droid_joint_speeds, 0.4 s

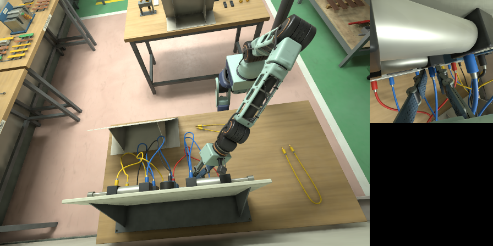R joints -2 37 -38 92 -5 20 -27, 608 -385 204, 35 -58 -73, 1 -78 62, 25. Torso joints 368. Base. Camera 738 -357 967, -46 -6 -89, 9 99 -11

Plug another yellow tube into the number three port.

[-0.08, -0.13, -0.03, 0.13, -0.02, -0.03, 0.01, 0.81, 0.000, 0.000, 0.000, 0.000]
